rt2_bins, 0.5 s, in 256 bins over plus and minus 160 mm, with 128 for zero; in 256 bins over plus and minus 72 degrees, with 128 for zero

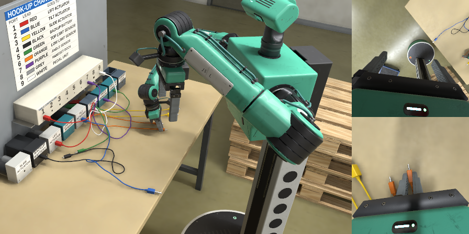R 331 -373 815, -33 10 -94, 29 96 0, 11. L 505 318 1404, 0 0 -100, 0 -100 0, 110. Base. Camera 753 1182 1968, -25 -79 -56, -96 25 8

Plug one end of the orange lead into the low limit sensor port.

0 128 129 154 128 128 128 255 128 128 128 128 128 128 0 128 128 128
